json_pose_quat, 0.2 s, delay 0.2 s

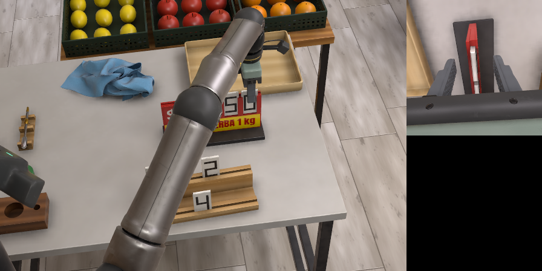R 613 -365 152, 0 0 -100, -100 2 0, 50. Camera -630 -139 1356, 68 -5 -74, -13 -99 -6
{"arm": {"position": [0.613, -0.365, 0.152], "rotation": [0.001, 0.699, -0.715, 0.001], "gripper": 0.050}}

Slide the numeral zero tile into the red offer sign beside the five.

{"arm": {"position": [0.613, -0.365, 0.163], "rotation": [0.000, 0.699, -0.716, 0.002]}}
